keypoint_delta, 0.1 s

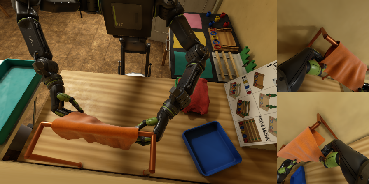R -226 495 208, 89 33 -31, -40 25 -88, 1, tips 16 41 123, 22 56 125, 4 58 125, -13 51 122, -28 53 110. L -15 500 129, -97 21 -13, -13 -1 99, 0, tips 17 -44 122, 22 -58 126, 4 -56 125, -13 -52 122, -27 -54 109. Base. Camera 812, 0 86 52, 100 0 0

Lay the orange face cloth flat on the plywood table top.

R500500500498501496502499504t503526487i498485494m500492496r500500500l500500500 L499496511501503500502505500t502478489i498517493m501508496r500500500l500501500 B500500500
